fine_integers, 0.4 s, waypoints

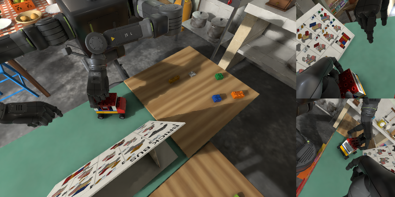R 366 -406 114, 0 0 -100, 17 98 0, 51, tips 15 1 124, 15 92 125, 6 43 74, -10 40 66, -22 39 59. L 386 -211 103, -8 -8 -99, -82 57 2, 33, tips 16 -15 107, 16 -80 107, 6 -45 63, -10 -43 56, -22 -42 51. Base. Camera 768 -229 592, -44 32 -84, 59 80 -1
36616,-40559,11372,2752,31259,27,5140,1503,135,12431,1505,9210,12538,648,4339,7395,-989,3996,6590,-2152,3949,5929,38574,-21087,10302,14125,-26858,521,3316,1617,-1456,10734,1578,-8016,10687,637,-4527,6297,-985,-4290,5642,-2193,-4179,5112,0,0,0

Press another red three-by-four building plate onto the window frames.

36887,-40637,11293,2754,31273,19,5137,1498,96,12429,1489,9292,12535,649,4373,7371,-993,4001,6576,-2100,3960,5840,38758,-20931,9828,14160,-26908,657,1786,1511,-1856,10837,1583,-7517,10782,637,-4405,6626,-983,-4169,5856,-2080,-4060,5326,7,1,-2
